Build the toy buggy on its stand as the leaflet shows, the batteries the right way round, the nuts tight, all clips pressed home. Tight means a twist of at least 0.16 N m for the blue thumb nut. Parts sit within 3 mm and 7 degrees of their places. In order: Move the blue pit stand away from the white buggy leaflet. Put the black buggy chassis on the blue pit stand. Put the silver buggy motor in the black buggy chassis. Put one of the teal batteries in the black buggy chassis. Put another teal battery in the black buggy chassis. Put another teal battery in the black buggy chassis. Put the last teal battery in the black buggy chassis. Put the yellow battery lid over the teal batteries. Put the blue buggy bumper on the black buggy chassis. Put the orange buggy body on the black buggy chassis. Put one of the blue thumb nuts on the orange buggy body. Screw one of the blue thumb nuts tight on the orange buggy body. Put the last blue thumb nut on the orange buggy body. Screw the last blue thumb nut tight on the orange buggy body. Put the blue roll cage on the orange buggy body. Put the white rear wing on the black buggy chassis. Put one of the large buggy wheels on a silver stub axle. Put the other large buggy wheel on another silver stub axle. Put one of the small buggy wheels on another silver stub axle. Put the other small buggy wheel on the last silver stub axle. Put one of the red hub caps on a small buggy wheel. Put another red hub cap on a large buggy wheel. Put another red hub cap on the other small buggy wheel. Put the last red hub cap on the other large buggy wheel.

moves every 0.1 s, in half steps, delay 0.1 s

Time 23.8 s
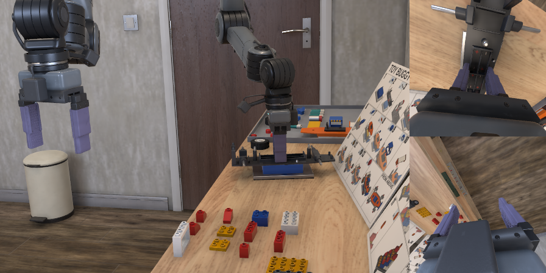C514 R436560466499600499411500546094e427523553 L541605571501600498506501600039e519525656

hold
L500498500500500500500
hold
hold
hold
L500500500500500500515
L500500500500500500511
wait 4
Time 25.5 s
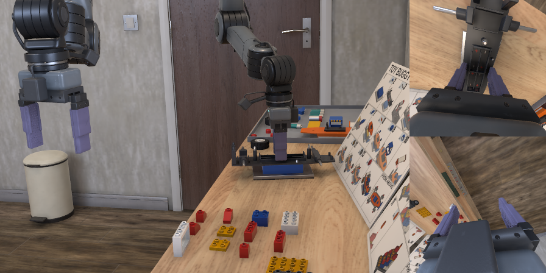C514 R436559466499600499411500546094e427523553 L541601572501600498506502600050e519525660

L494470591500530500500
L497480612500546500500
L501488619503560500500
L507490616501568499500
L509490610500572500500
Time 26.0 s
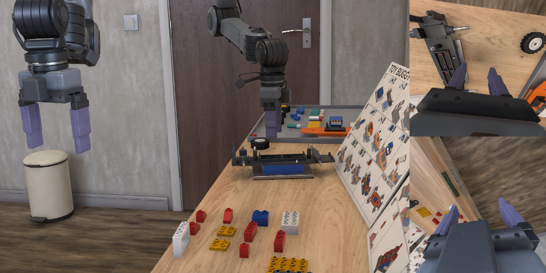C514 R436560466499600499411500546094e427523553 L540594600501600498546502589050e511517687

L509490604501574501500
L512492596500574500500
L519496591500574500500
L523498590503572500500e472476524
L523500584501572499500e497478527
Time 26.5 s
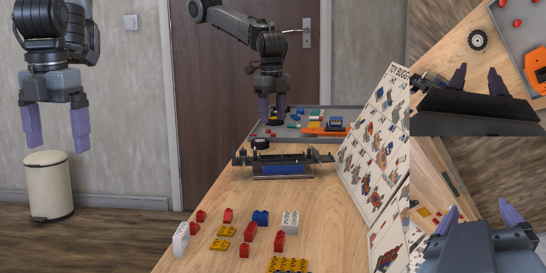C514 R436560466499600499411500546094e427523553 L544592628499600498593502537050e498508699

L525500581500574500500e517480538
L527500580501574501500
L530502580501572501500
L532504580500572500500
L537506578500572500500
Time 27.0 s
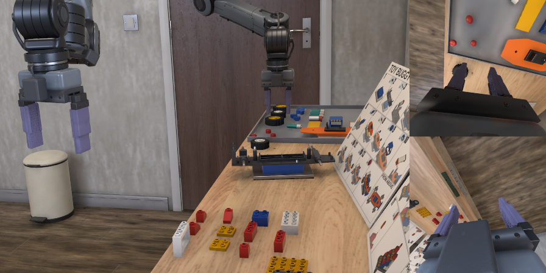C514 R436559466499600499411500546094e427523553 L552592652498600499594502466050e510499714

L541506576500574500500
L543506574500574500500
L546508576500572500500e562444539
L551510580500572500500e559446531
L561512584500574500500
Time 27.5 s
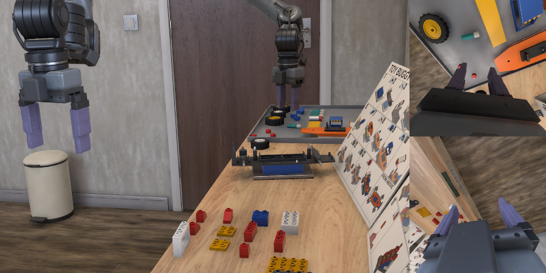C514 R436560466499600499411500546094e427523553 L564594672498600501555502416050e526486726

L569514587500572500500
L577514591500570500500
L574516585500562500500
L565516571499550499500
L553514555500536497500
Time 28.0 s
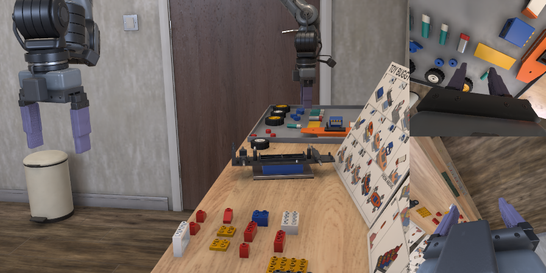C514 R436560466499600499411500546094e426523553 L584598696498600502491502400050e546473729

L535510536501522499500
L520506519500512500500
hold
hold
hold
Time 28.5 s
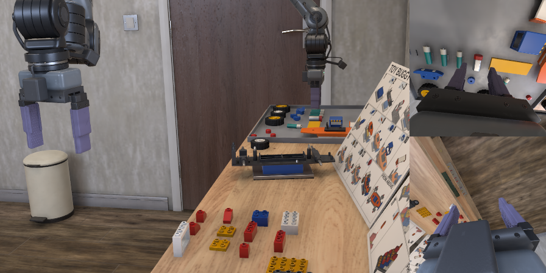C514 R436559466499600499411500546094e426523553 L593600704499600501471501404050e552471727

L500500500
hold
hold
L500500500500500500489
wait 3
L500502500
